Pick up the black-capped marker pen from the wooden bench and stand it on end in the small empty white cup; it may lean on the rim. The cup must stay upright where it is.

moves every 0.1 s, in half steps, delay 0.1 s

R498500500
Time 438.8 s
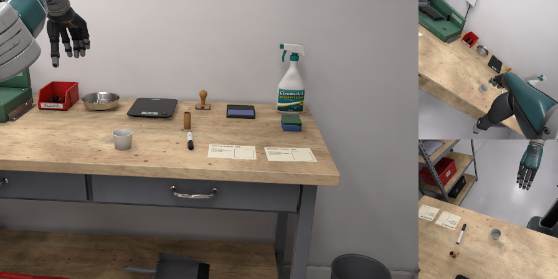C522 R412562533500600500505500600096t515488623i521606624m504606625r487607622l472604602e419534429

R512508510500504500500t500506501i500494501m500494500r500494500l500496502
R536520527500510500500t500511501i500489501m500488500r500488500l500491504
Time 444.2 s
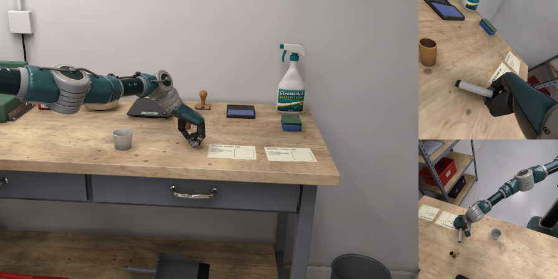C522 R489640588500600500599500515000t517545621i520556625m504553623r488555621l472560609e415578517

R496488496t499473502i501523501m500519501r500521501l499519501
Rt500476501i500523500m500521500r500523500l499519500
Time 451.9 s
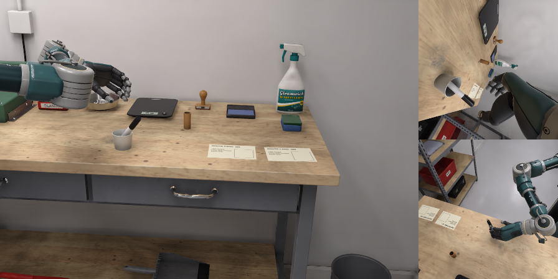C522 R432602585571552453548512587058t515510625i521584626m504582625r487580622l471584610e420574510

R482446506l501503499
R488464504
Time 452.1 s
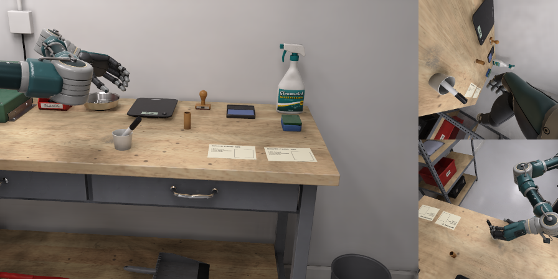C522 R431596586571552453548512587066t515506625i521587626m504587625r487586622l472589609e419572513

R494480500e500488504
Rl500501500
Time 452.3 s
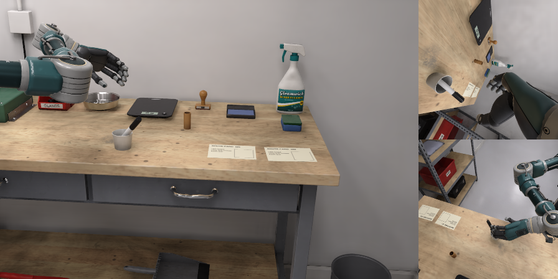C522 R429592587571552453548512587067t515505624i521587626m504588625r487588622l472590609e419571514

hold
hold
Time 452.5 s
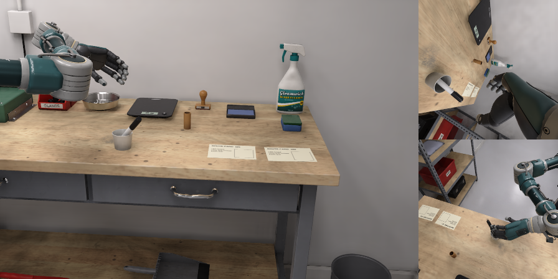C522 R429591587571552453548512587067t515505624i521587626m504588625r487588622l472590609e419570514

hold
hold
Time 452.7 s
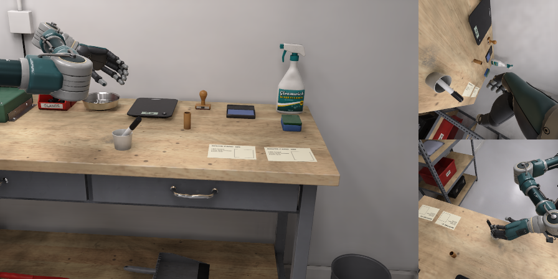C522 R430591586571552453548512587067t515505624i521587626m504588625r487588622l472591609e419570514

hold
hold
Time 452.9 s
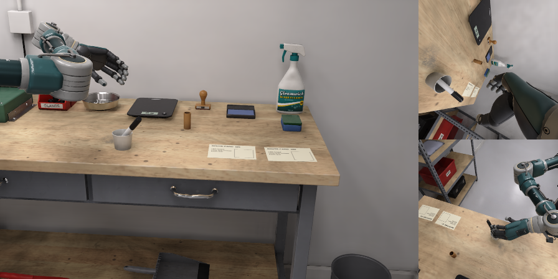C522 R429591586571552453548512587067t515505624i521587626m504588625r487588622l472590609e419570514

hold
hold
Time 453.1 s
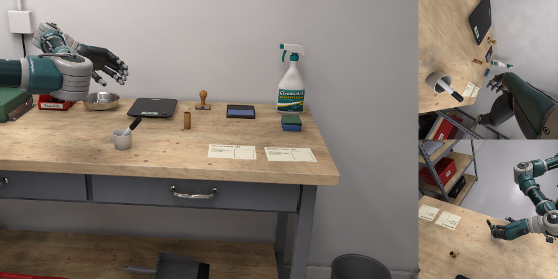C522 R429591586571552453548512587067t515505624i521587626m504588625r487588622l472590609e419570514

hold
hold
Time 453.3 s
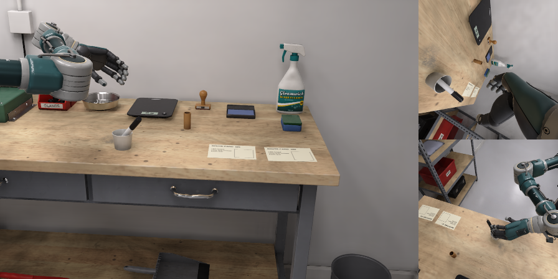C522 R429591586571552453548512587067t515505624i521587626m504588625r487588622l472590609e419570514

done
